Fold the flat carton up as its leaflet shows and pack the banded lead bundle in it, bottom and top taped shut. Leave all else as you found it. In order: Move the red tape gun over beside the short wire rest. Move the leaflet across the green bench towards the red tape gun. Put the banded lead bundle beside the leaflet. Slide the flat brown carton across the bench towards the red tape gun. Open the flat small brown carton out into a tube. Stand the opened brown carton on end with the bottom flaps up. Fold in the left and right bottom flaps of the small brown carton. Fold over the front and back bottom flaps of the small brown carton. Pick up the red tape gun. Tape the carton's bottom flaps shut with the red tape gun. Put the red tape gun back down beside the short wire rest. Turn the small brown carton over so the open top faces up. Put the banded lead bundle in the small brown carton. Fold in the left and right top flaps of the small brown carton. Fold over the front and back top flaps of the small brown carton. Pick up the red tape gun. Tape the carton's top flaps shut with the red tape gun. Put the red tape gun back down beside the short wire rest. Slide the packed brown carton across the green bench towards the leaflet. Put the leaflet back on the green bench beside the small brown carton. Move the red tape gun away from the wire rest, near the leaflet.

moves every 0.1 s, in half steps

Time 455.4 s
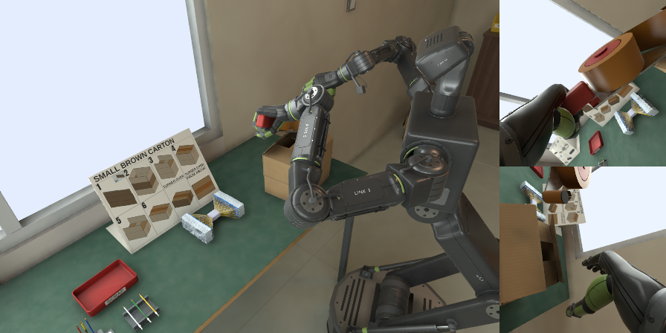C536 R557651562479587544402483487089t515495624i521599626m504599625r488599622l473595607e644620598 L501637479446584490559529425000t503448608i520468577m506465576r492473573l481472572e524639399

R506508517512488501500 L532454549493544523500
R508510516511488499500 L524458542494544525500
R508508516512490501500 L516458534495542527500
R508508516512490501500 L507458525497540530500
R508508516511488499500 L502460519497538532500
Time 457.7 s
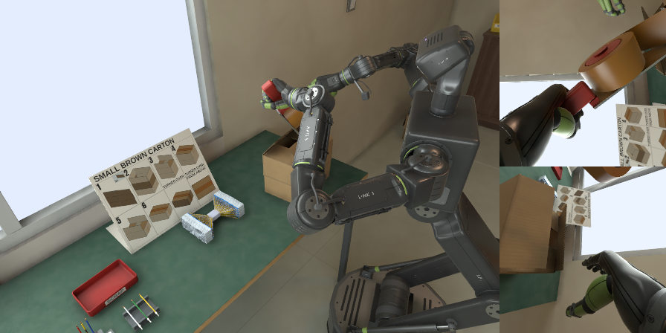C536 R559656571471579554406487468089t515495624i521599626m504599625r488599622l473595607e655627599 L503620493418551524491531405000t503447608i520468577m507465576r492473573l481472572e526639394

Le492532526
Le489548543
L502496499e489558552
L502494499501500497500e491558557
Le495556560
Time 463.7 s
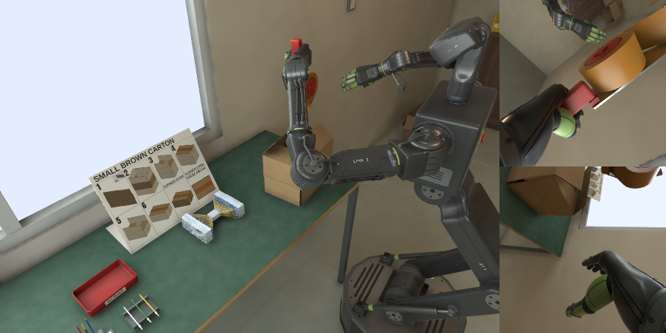C536 R606661611474567569405495469089t515495624i521599626m504599625r488599622l473595607e714636604 L527603549451505587413497451000t504447608i520468577m507465576r492473573l481472572e531639435

L503494498e506456472
R486494473 L515494516495500504500e502462503
R464488437 L533494543487502510500e499458541
R449484418 L541496559483502511500
R447482415 L543492563484500512500
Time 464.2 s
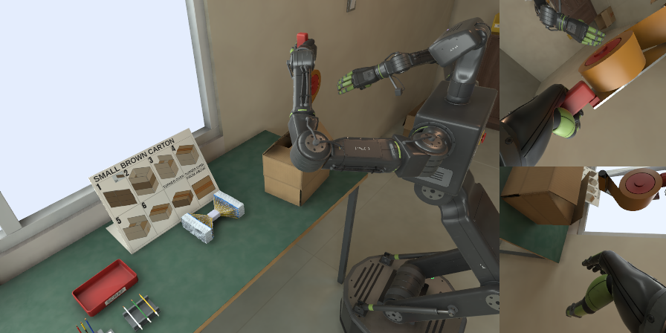C536 R598658598474567570405495469089t515495624i521599626m504599625r488599622l473595607e702629608 L533602559451509587413486453000t504447608i520468577m507465576r492473573l481472572e532628439

R448484414 L546492560483500513500
R450484412 L550488558483500513500
R451486414 L548490556484500512500e517450568
R450484415 L550494558484500512500e521454567
R448484414 L550502558486500511500e524462567
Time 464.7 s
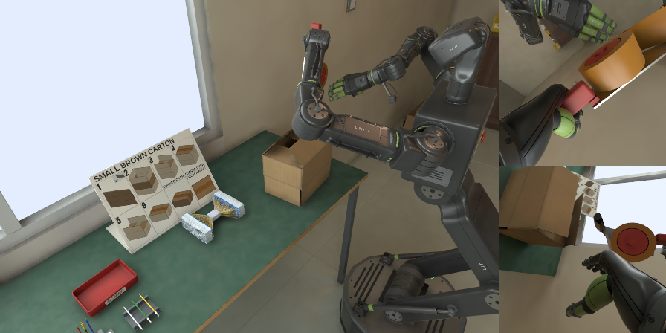C536 R584655575474567570405495470089t515495624i521599626m504599625r488599622l473595607e669615609 L546602576450516585416469456000t504447608i520468576m507465576r492473573l481472572e535615458

R448486414500502500500 L551506559487502510500e527468568
R445488416501506502500 L551510559489502506500
R440494420501510502500 L550514558491500505500
R432502429503518500500e378476420 L547520555494500505500
R421506437506526501500 L550522555494500505500e533482556
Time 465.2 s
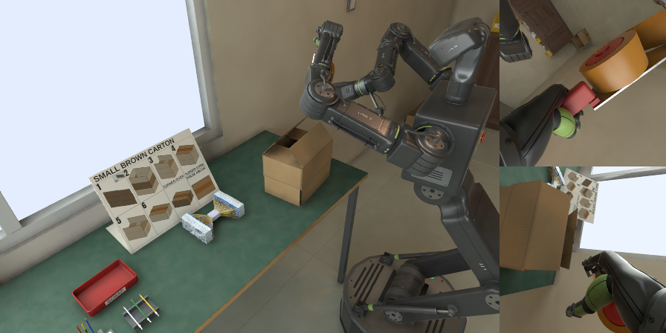C536 R570654556480566572403495478089t515495624i521599626m504599625r488595622l473595607e636606593 L557606592449519584418459459000t504447608i520468577m507465576r491473573l481472572e542609475

R419512444506530501500r499504499 L549522553494500502500e537480555
R422516449507532502500r500501500 L546518553492498503500e540486555
R422516452507534502500e407540405 L548520556492500503500e542494561
R425514455506534501500e419552408 L548518556492500503500
R427522455504522502500e433562420 L535524539e532498538
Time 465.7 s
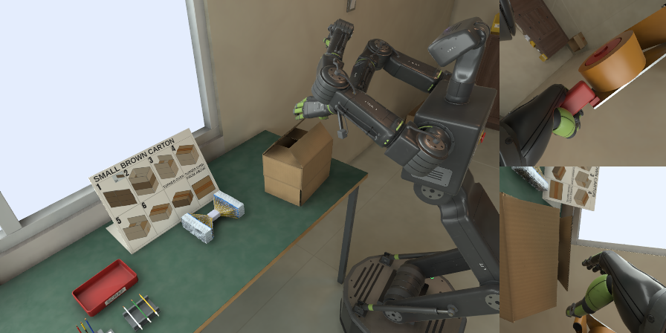C536 R549658542504562578401495509089t515495624i521599626m504598625r488599622l473595607e609611566 L569613607448522583420454462000t504447608i520468576m507465576r492473573l481472572e553605491

R433532459e451562437 L518530514e509502511
R439544464501500502500e462568451 L505532496
R446554469e468578459 L502534493
R462566477e478580472 L503532498
R479576486e486588485 L503534500
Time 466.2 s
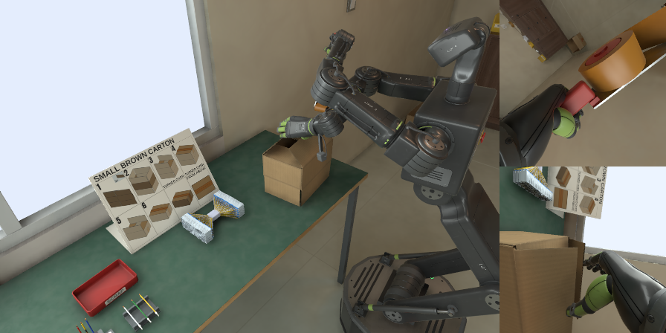C536 R533673532507562579401494514089t515495624i520600626m504598625r488599622l473595607e599630552 L571623609448522583420454462000t504447608i520468576m507465576r492473573l481472572e553607492

R492584496e495596496 L504534499e496508501
R500586503t500501500i501501499e501598502 L504532499498500501500e494512499
R504566505t502506501m500499500e504578502 L499552493
R504536505t505510502i503499500m500498500e505536506 L491572489497500500500
Rt507508502e502512506 L487584483
